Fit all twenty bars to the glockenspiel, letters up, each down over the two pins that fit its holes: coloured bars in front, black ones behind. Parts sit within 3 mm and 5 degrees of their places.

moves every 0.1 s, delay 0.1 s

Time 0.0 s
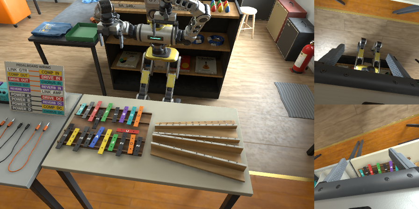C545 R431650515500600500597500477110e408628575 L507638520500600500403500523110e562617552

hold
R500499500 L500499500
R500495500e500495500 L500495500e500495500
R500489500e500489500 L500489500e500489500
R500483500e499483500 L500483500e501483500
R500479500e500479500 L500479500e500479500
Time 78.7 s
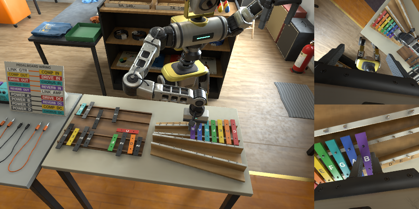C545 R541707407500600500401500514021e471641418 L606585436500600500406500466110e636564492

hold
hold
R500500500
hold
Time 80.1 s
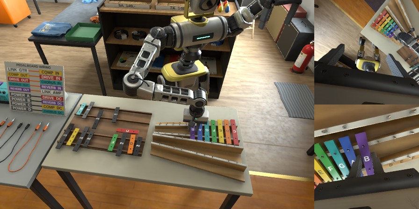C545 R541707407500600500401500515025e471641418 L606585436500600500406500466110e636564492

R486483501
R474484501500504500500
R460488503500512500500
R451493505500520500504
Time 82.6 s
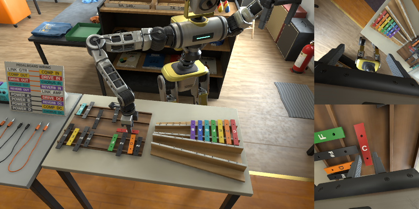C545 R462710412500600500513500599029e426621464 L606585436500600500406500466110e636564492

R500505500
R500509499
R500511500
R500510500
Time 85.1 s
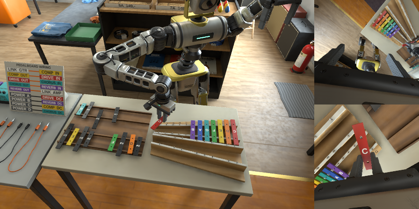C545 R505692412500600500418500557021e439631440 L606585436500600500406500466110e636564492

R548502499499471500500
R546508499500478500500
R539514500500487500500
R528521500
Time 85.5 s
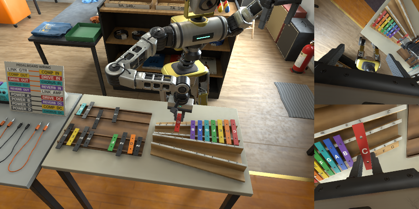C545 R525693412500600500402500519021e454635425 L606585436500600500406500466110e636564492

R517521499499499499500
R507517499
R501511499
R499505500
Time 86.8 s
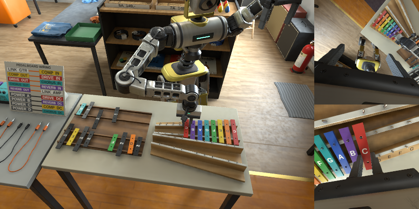C545 R534704412500600500401500515021e462641422 L606585436500600500406500466110e636564492

R500505500
R500506500
R500505501
R500503501
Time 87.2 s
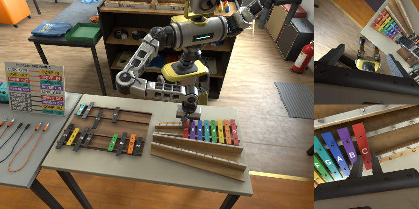C545 R533706413500600500401500515021e462642422 L606585436500600500406500466110e636564492

hold
hold
R500501500500500500514
R500501500500500500504
R502499500
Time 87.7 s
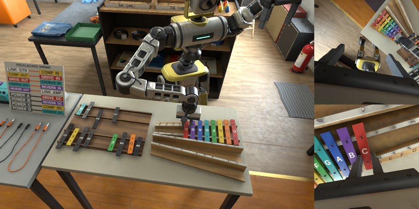C545 R533707413500600500401500515032e462642422 L606585436500600500406500466110e636564492

R501493499
R497485499
R489480498
R480479496
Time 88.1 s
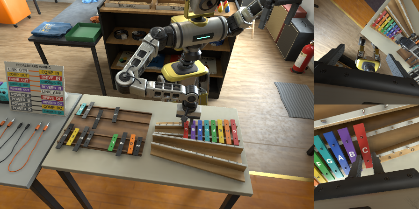C545 R533704412500600500401500515025e462641422 L606585436500600500406500466110e636564492

R467482493500499500500e472483515
R456489492500499500503e465483523
R450495491500499500500
R449499491500498500500
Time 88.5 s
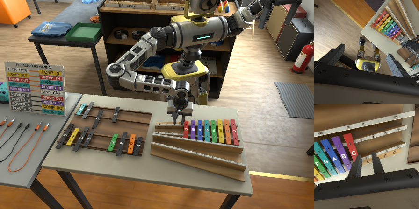C545 R520696410500600500401500514029e450635428 L606585436500600500406500466110e636564492

R450500492500498501500
R451499492500498501500
R449499492500498500500
R448500491500498500500
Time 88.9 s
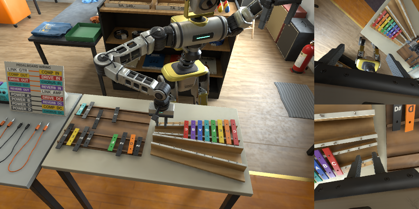C545 R499696406500600500401500511028e437630442 L606585436500600500406500466110e636564492

R448503491500498500500
R451508491500498500500
R456516492
R463522494500499501500
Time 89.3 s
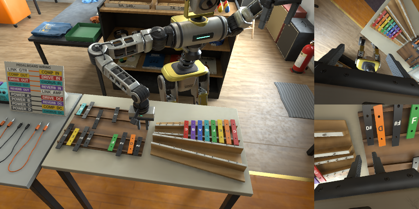C545 R477697402501600500400501508028e430625454 L606585436500600500406500466110e636564492

R475526496
R487525498
R496519500
R499512500
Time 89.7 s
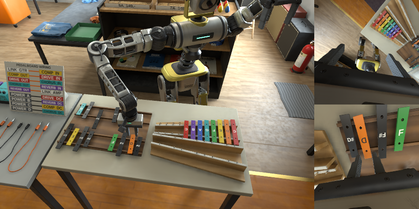C545 R466707400500600500400500507028e429625455 L606585436500600500406500466110e636564492

R500506500
hold
hold
hold
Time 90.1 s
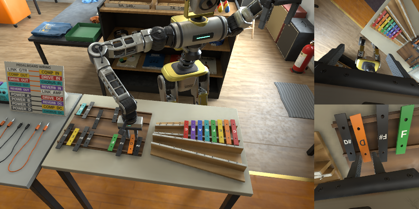C545 R466711400500600500400500507028e429626455 L606585436500600500406500466110e636564492

R500500499
R500501497
R500503498
R501505499
R500505500
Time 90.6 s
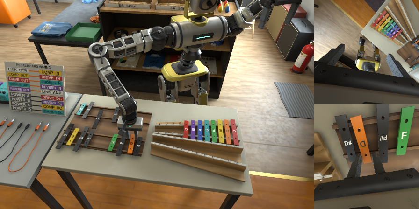C545 R466711399500600500400500507028e429626454 L606585436500600500406500466110e636564492

R500503500500500500472
hold
hold
hold
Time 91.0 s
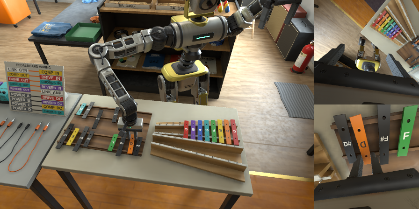C545 R466713399500600500400500507021e430627454 L606585436500600500406500466110e636564492

R500499500
R500492500
R500483499
R504471499500497500500
R509464500500492500500
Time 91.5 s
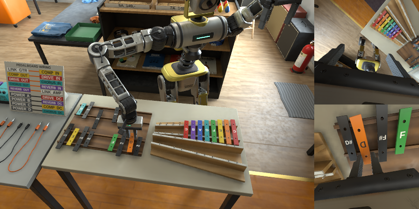C545 R466708399500600500400500507021e429626455 L606585436500600500406500466110e636564492

R514467500500482500500
R517475501500473500500
R519483500500467500500
R519488500500465500500
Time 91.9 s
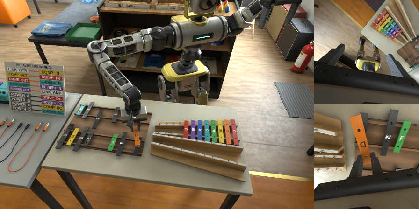C545 R472695400500600500403500477021e429624456 L606585436500600500406500466110e636564492

R518492500500465500500
R518494500500466499500
R518496500500466499500
R518497500500465500500
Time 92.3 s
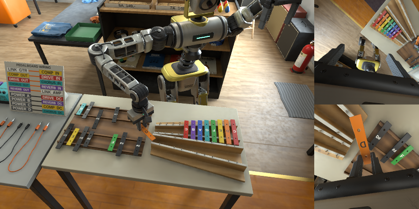C545 R480692400500600500427500432021e430626452 L606585436500600500406500466110e636564492

R518498499500465500500
R518500499500466500500e506501487
R518500500500466500500
R519499500500465500500
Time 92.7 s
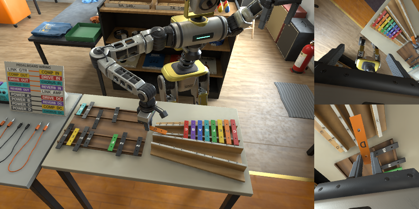C545 R487692400500600500469500405021e433627447 L606585436500600500406500466110e636564492

R518500500500465500500
R518500499500466500500
R519500499500466499500
R520499500500465499500
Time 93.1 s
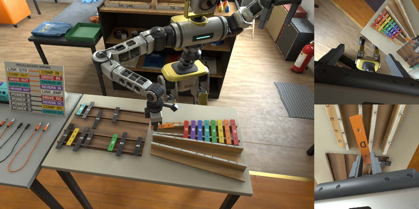C545 R495692400500600500520500402021e437628442 L606585436500600500406500466110e636564492

R519500500500465500500
R519501500500465500500
R519500500500466500500
R519500501500466500500e512500487
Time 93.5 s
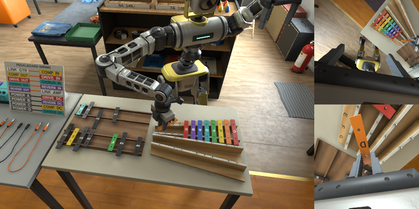C545 R503692400500600500566500425021e441630437 L606585436500600500406500466110e636564492

R520500500500465500500e512500487
R522502500500466499500e515503486
R527506500500468500500e517504484
R531510500500473500500
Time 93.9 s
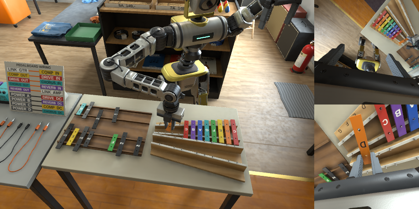C545 R512692400500600500594500466021e446631431 L606585436500600500406500466110e636564492

R528516500500483500500
R521521499
R511520500
R503514500
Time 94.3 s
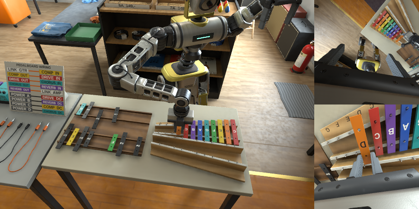C545 R523700400500600500599500486021e455635425 L606585436500600500406500466110e636564492

R500507500
hold
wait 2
R500500501
R500501501
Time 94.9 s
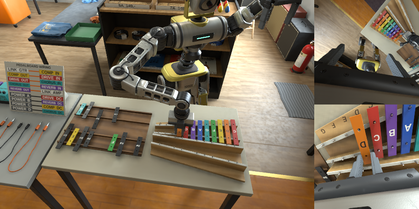C545 R523703400500600500599500486021e456636424 L606585436500600500406500466110e636564492

R500503501
R500505500
R500506500
R500506501
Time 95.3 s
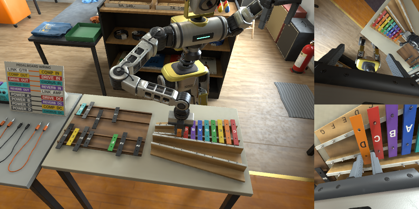C545 R523704400500600500599500486021e456637424 L606585436500600500406500466110e636564492

R500506501
R500505501
R500504500
hold
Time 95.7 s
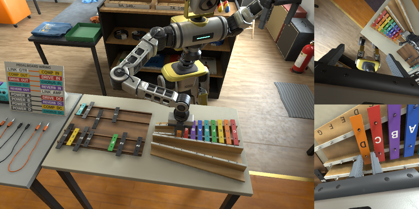C545 R523706400500600500599500486021e457638425 L606585436500600500406500466110e636564492

hold
hold
R500500500
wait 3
R500500500500500500515
R500500500500500500504
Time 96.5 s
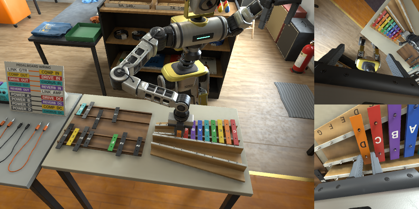C545 R523706400500600500599500486021e457638425 L606585436500600500406500466110e636564492

hold
hold
hold
R499492500
